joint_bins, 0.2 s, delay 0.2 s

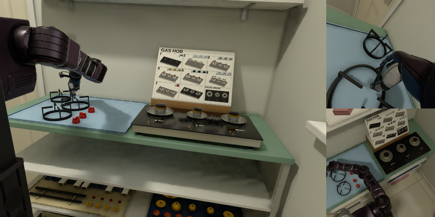R joints 67 7 -72 59 57 -60 10, 602 68 58, -8 -7 -99, 76 64 -11, 35, tips 12 7 105, 13 72 105, 5 37 55, -8 33 50, -18 33 45. Torso joints 709. Base. Camera -519 -540 417, 94 7 -33, 9 -99 6

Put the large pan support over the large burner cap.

128 128 128 128 128 128 128 126 128 128 128 128 127 128 128 128 130 127 129 130 128 128 129 128 128 128 128
